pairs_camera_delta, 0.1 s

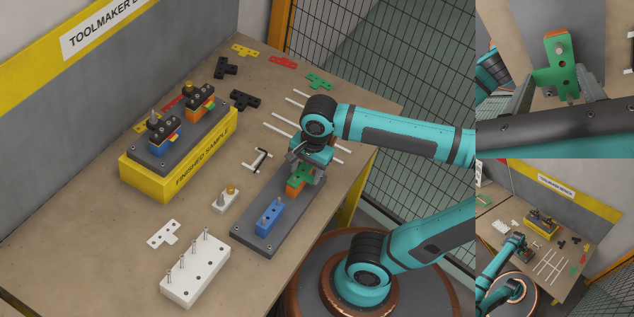R 185 42 1578, -6 65 75, -84 -45 32, 59. Camera 1292, 7 -65 -76

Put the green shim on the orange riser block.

position x=-1 y=+2 z=+2 rotation rx=+0.1 ry=-0.1 rz=+0.1 grip=-10
